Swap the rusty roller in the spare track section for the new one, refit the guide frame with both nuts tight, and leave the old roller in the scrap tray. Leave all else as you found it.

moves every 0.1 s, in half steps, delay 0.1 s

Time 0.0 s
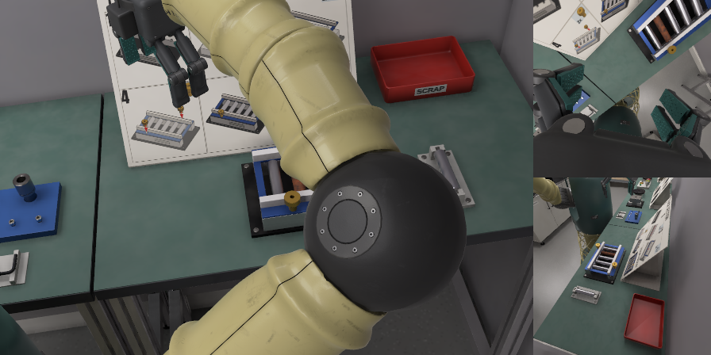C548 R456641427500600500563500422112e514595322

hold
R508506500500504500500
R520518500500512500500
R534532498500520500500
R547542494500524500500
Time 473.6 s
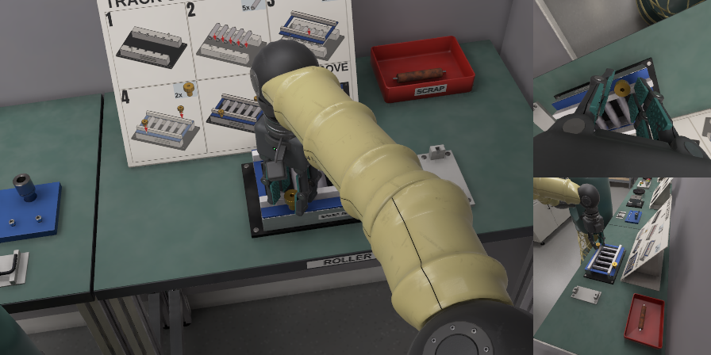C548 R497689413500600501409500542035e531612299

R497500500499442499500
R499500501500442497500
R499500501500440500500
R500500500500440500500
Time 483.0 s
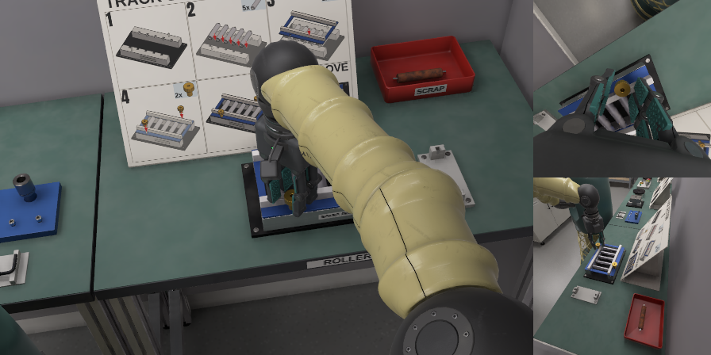C548 R497689413500600501415499552035e528607299

R500500500499442499500
R499500501500442500500
R500500500500440500500
R500500500500440500500
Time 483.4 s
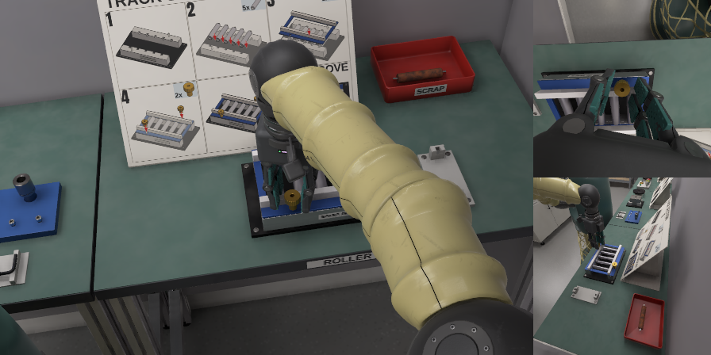C548 R497689413500600500400500509035e531612300

R497500500500440500500
R497500500500454500500
R500500500500478500500
hold
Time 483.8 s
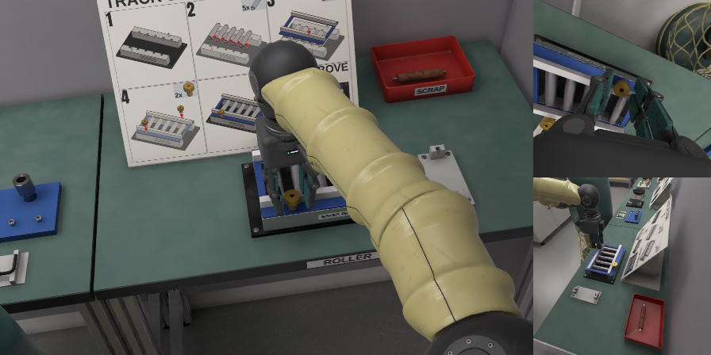C548 R497689413500600500403500476035e533616300

hold
hold
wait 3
R500500500500500500465
hold
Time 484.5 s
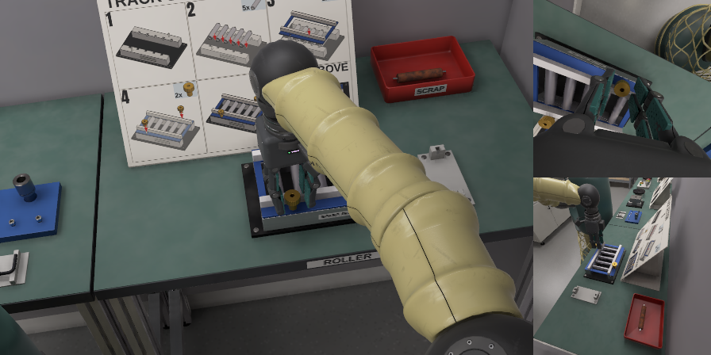C548 R497689413500600500403500476026e533616300

hold
hold
hold
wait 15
R499500501500518500500
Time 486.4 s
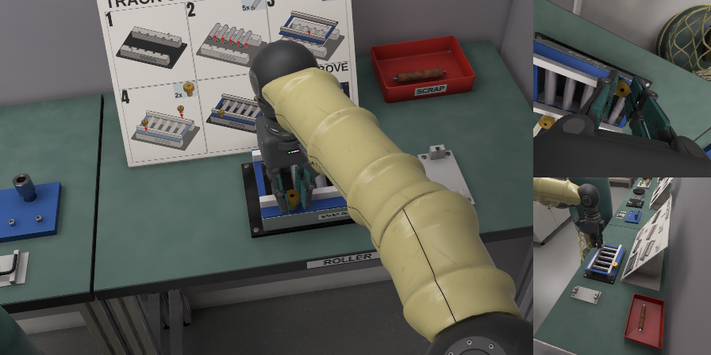C548 R497689413500600501403500476022e533616300

R499500501500550500500
R500500500500572500500
R500500500500578500500
R500500500500576500500
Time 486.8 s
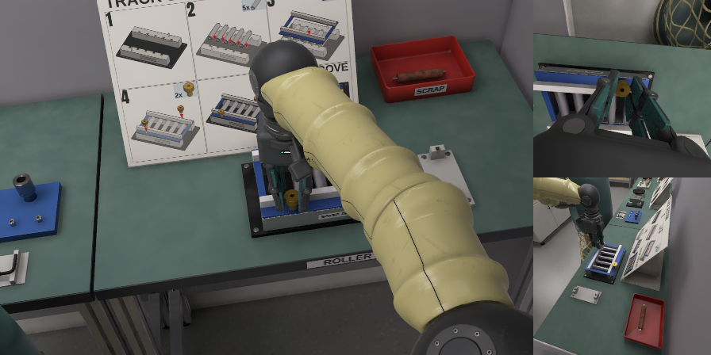C548 R497689413500600500403500524022e530609300

R500500500500576500500
R499500501500578500500
R499500501501578501500
R499500501501578501500
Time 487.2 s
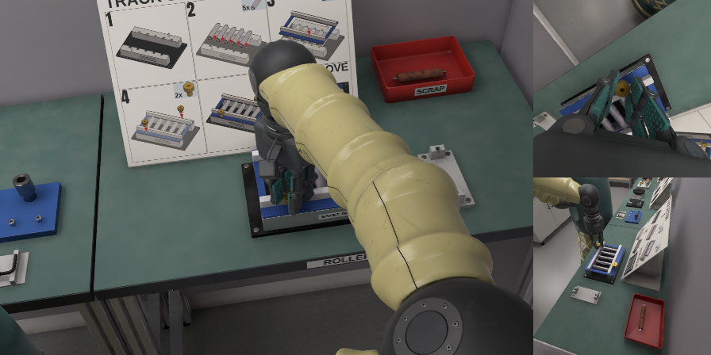C548 R497689413500600500433500574022e524602300

R499500501500578500500
R499500501500576500500
R499500501501576501500
R500500500501578501500
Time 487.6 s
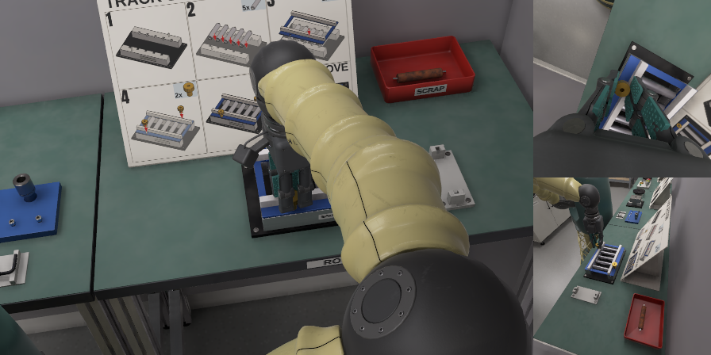C548 R497689413500600501486499599022e518594301

R500500500500578500500
R499500501500576500500
R499500501500576500500
R499500501500578500500
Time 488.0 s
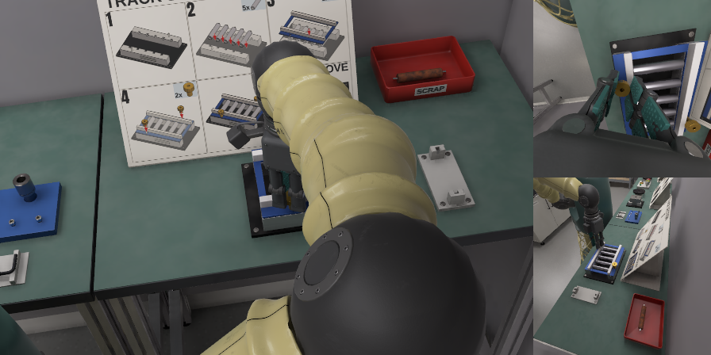C548 R497689413500600501544499590022e509585303

R500500500500578500500
R500500500500576500500
R499500501500576500500
R499500501500578500500
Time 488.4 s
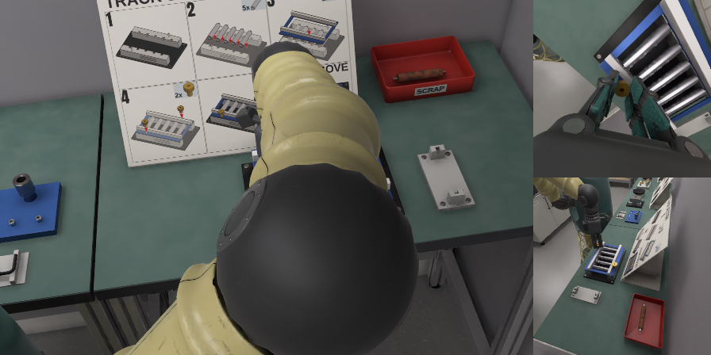C548 R497689413500600502587499549022e498576306

R499500501499560501500
R500498500497528500500
hold
R500498500500500500500
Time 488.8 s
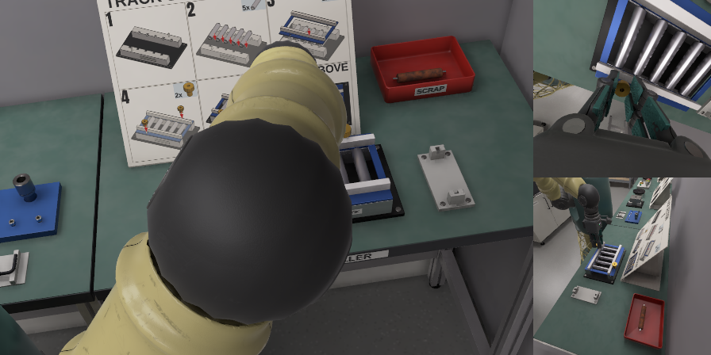C548 R497689413500600501597500523022e492572308

hold
hold
R500500500500500500514
R500500500500500500513
hold
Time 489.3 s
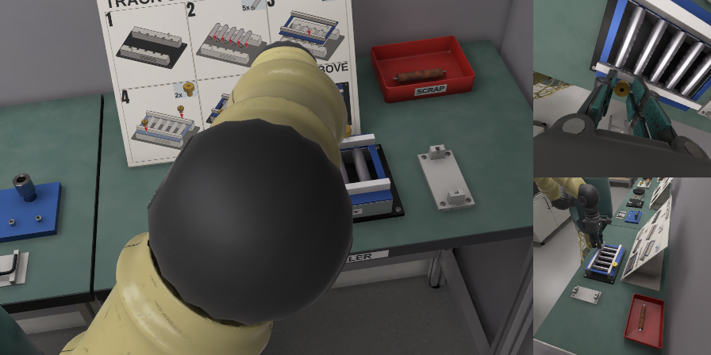C548 R497689413500600501597500523035e492572308

hold
hold
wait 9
R499500501500486500500
R499500501500462500500
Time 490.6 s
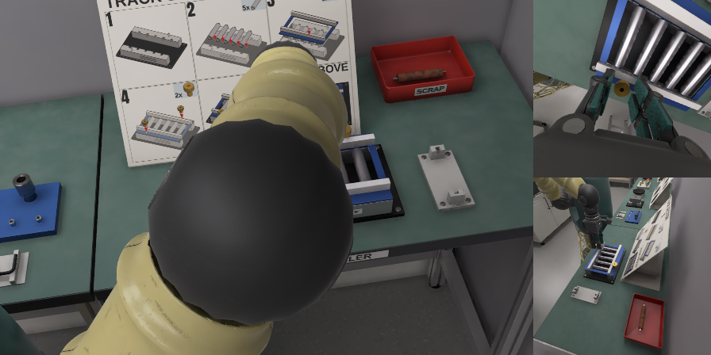C548 R496689413500600501596500527035e493573308

R500500500500446500500
R501500499500440500500
R500500500500438500500
R500500500500440500500
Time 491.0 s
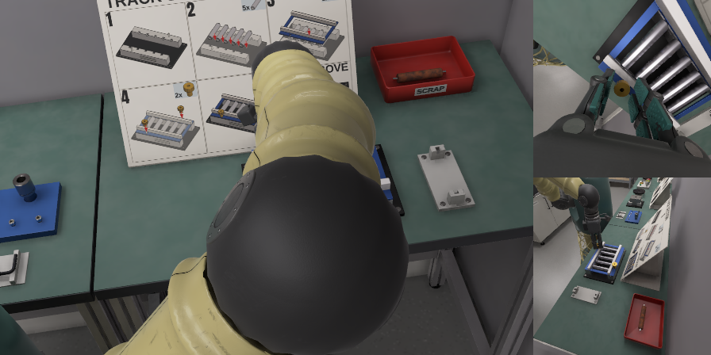C548 R497689413500600501575500566035e502579305

R500500500500440500500
R500500500500440500500
R499500501500442500500
R499500501500442500500
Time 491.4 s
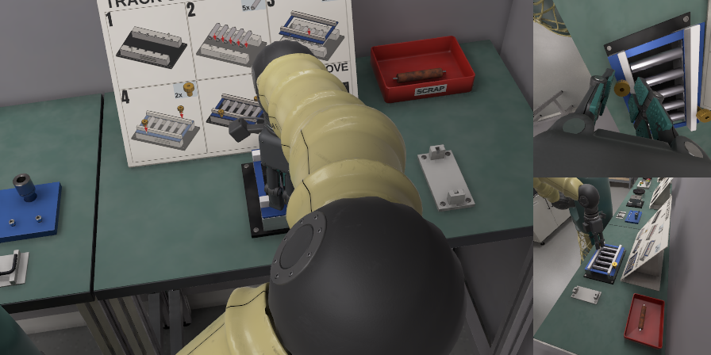C548 R497689413499600501538500593035e510586303

R500500500501440499500
R499500499501440499500
R499500499500440500500
R500500500499440499500
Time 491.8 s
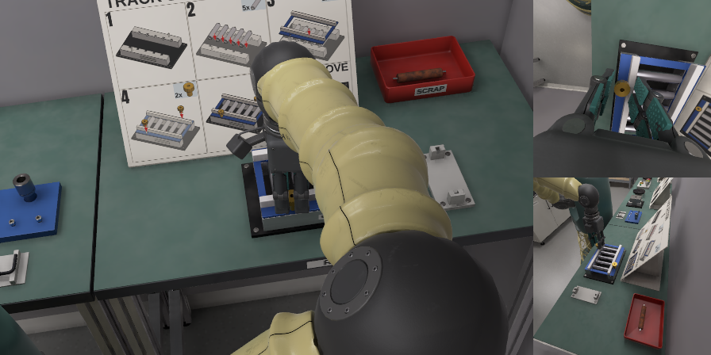C548 R496689413500600501492499600035e517592301

R501500501499440499500
R499500501500440500500
R500500500500442500500
R500502500500442500500
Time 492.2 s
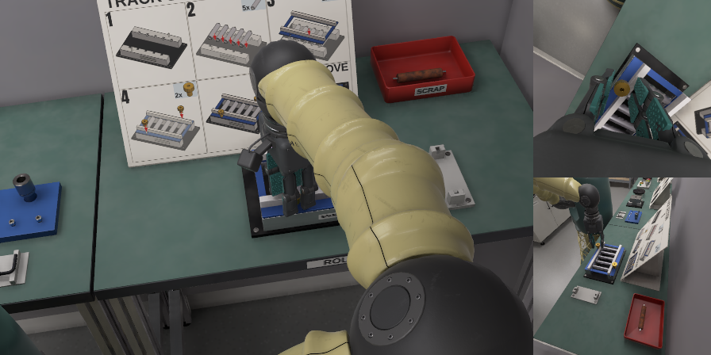C548 R497689413500600501448500586035e522598300

R499500501500440500500
R500500500500440500500
R500500500500440500500
R499500499500440500500
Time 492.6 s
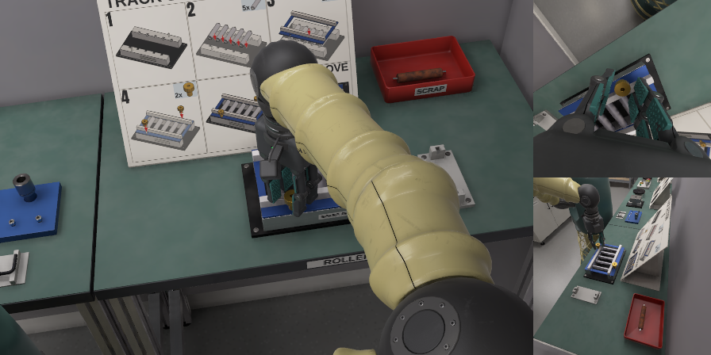C548 R497689413500600501415500553035e526604300

R499500501500440500500
R499500501499440499500
R500500500499440499500
R499500499500440500500
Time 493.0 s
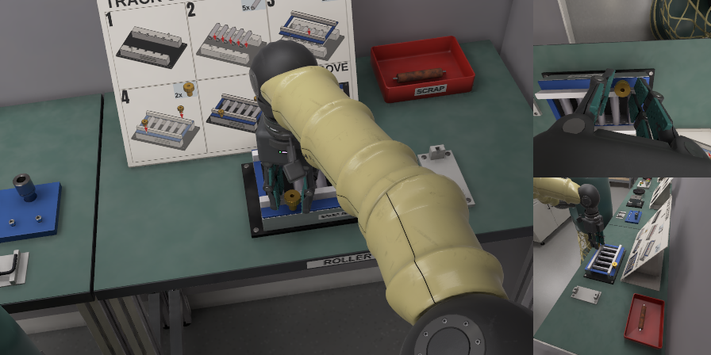C548 R497689413500600500400500509035e530610300

R499500499500442500500
R499500501500454500500
R499500501500478500500
R500500500
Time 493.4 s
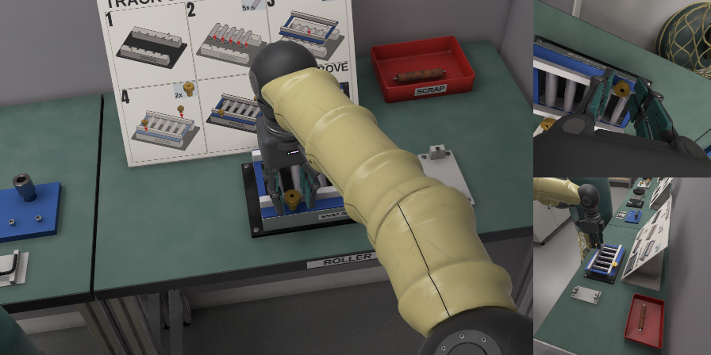C548 R497689413500600501403500477035e532613299

R500500500
hold
hold
hold
hold
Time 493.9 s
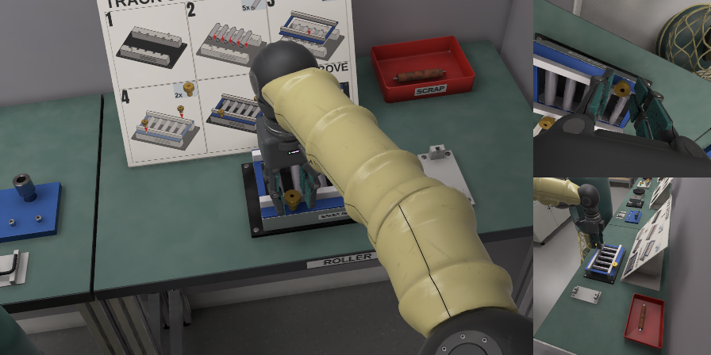C548 R497689413500600501403500477035e532613299

R499500501500500500465
hold
hold
hold
hold
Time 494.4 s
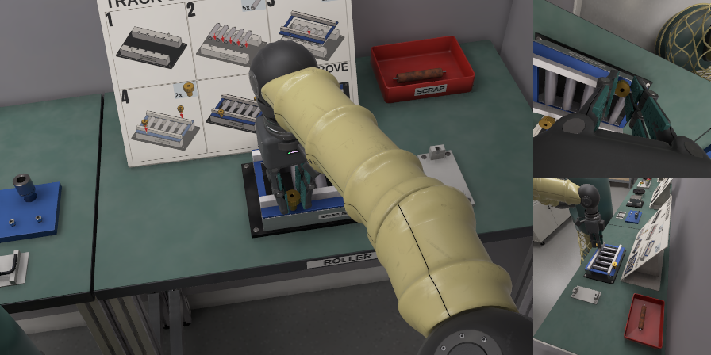C548 R497689413500600501403500477022e532613300

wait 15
R500500500500518500500
R500500500500550500500
R500500500500572500500
R499500501500578500500
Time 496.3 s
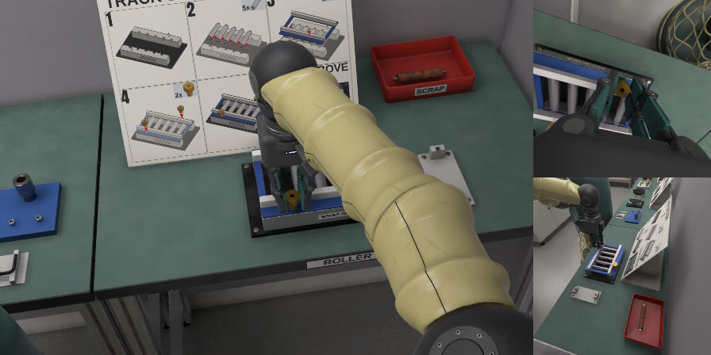C548 R497689413500600501400500502022e529609300

R499500501500576500500
R499500501501576501500
R499500501501578501500
R499500501500578500500
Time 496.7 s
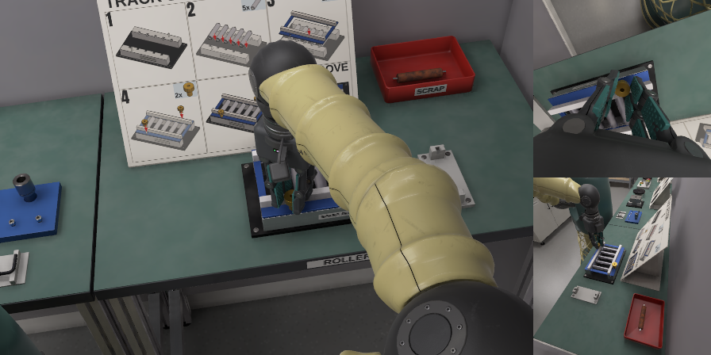C548 R497689413500600500418500558022e524601300

R499500501500578500500
R499500501501578501500
R499500501501576501500
R499500501500576500500
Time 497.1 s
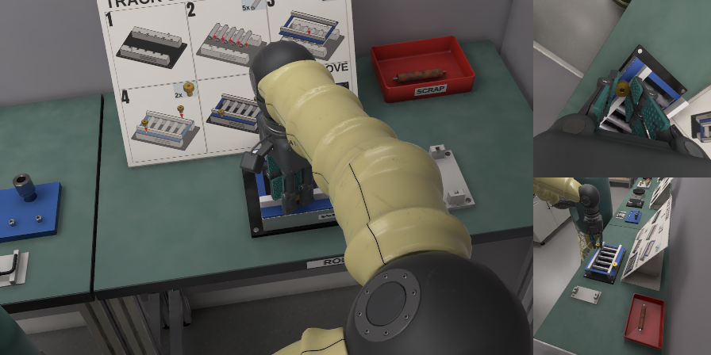C548 R497690413500600500465500594022e517593301

R499500501500578500500
R499500501501578501500
R499500501500576500500
R499500501500576500500
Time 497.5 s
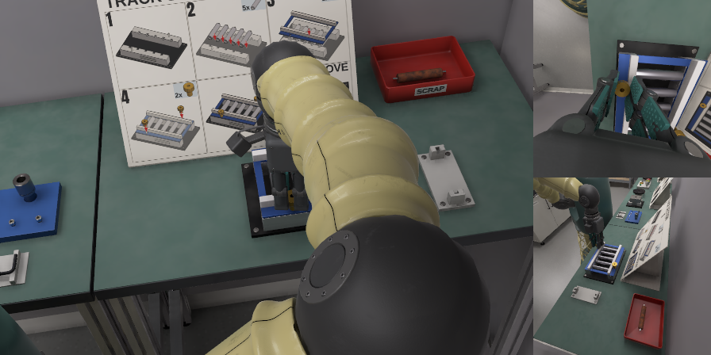C548 R497690413500600501524499597022e509585303

R499500501500578500500
R499500501500578500500
R499500501500576500500
R499500501500576500500
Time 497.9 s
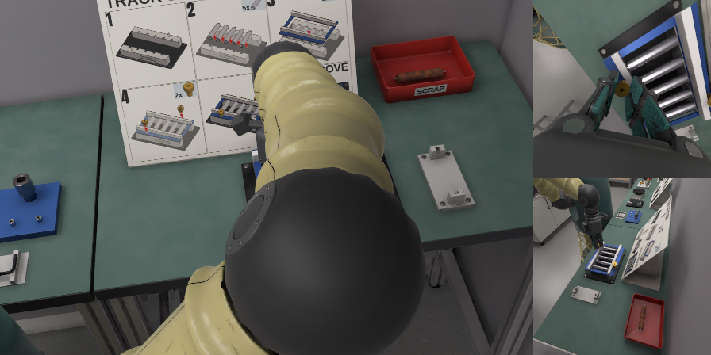C548 R497690413500600501575499567022e498576306

R499500501500578500500
R499498501500560500500
R499498501500528500500
hold
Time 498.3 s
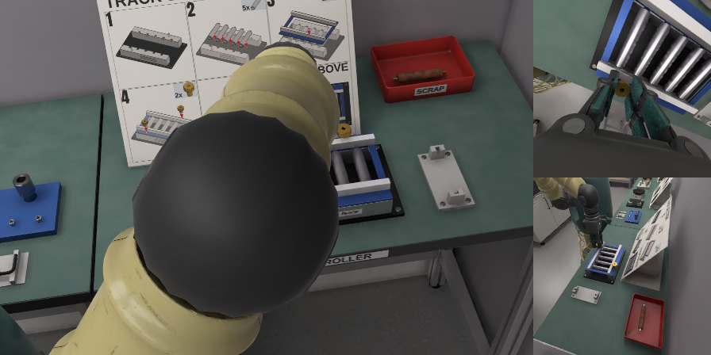C548 R497690413500600501597500524022e489570310

hold
R500500500500500500514
R500500500500500500513
hold
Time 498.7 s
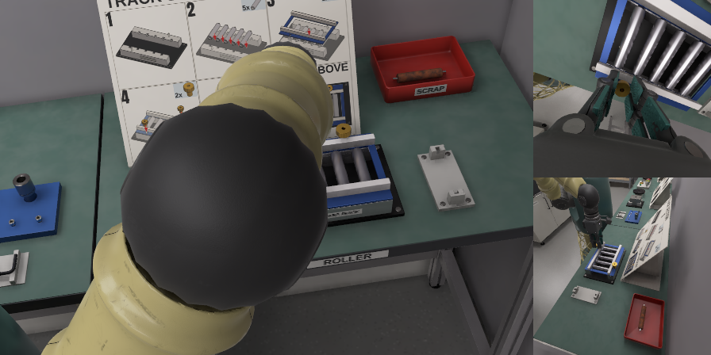C548 R497690413500600501598500522036e488570310

hold
hold
hold
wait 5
R499500501500486500500
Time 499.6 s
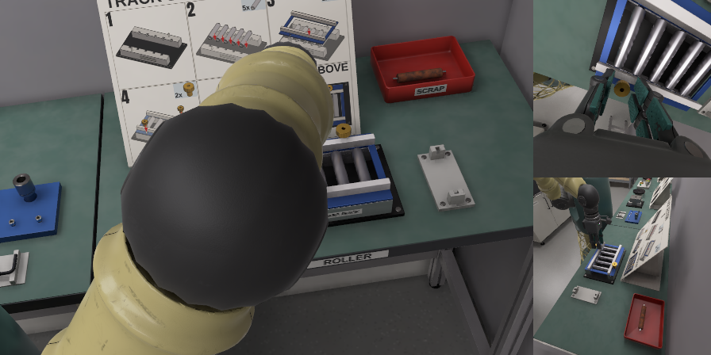C548 R497690413500600501597500523035e489570310

R499500501500462500500
R500500500500446500500
R501500499500440500500
R500500500500440500500
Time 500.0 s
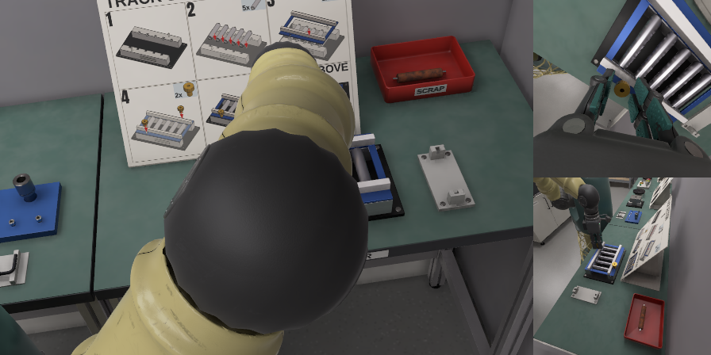C548 R497690413500600501583499556035e497575307

R500500500500440500500
R500500500500440500500
R500500500500440500500
R499500501500440500500
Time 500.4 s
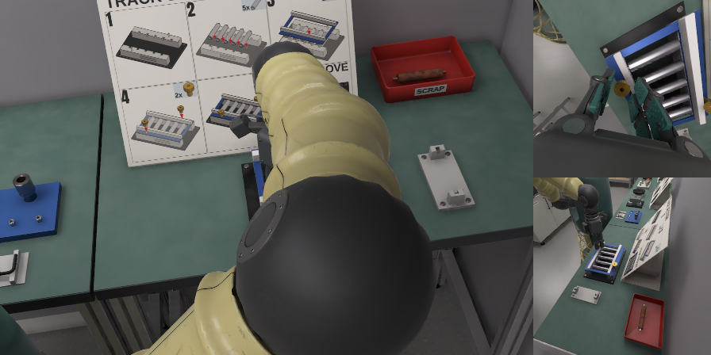C548 R497690413499600501549499587035e506582304

R499500501501440499500
R499500499501440499500
R499500499499440499500
R500500500499442499500
